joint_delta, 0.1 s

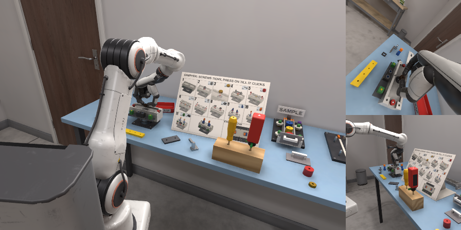R joints 15 22 86 18 84 -121, 650 -10 919, 3 4 -100, 40 92 5, 7, tips 24 45 155, 25 84 157, 9 63 93, -14 59 82, -30 58 74. Torso joints 357. Base. Camera -353 -218 1391, 89 6 -46, 8 -100 2

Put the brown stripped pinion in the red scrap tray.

R503479519531437575497t500502499i500497499m500500502r500500501l501499502 B500500500
